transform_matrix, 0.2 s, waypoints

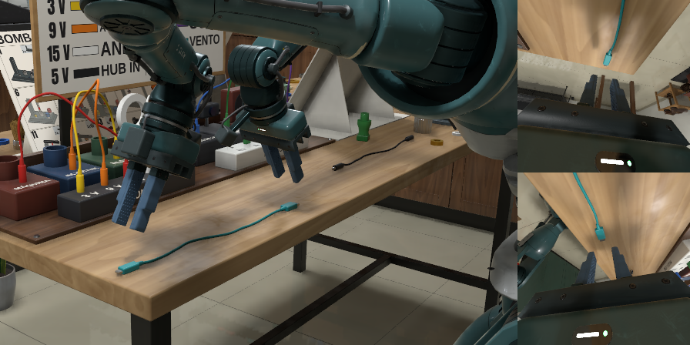R 378 -7 68, -2 -47 -88, 100 -8 1, 30. L 399 331 72, 3 47 -88, -100 3 -2, 25. Base. Camera -237 927 385, 56 -78 -27, -81 -59 3
right matrix: 0.076 0.997 -0.025 0.378 0.881 -0.078 -0.466 -0.007 -0.466 0.013 -0.885 0.068; gripper: 0.030
left matrix: -0.019 -0.999 0.029 0.399 -0.883 0.030 0.468 0.331 -0.469 -0.017 -0.883 0.072; gripper: 0.025
base: 0.000 0.000 0.000

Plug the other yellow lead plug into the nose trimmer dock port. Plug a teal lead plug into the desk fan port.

right matrix: 0.056 0.998 -0.027 0.377 0.870 -0.062 -0.489 -0.007 -0.490 0.004 -0.872 0.064
left matrix: -0.042 -0.999 0.027 0.398 -0.870 0.050 0.491 0.331 -0.492 -0.003 -0.871 0.067
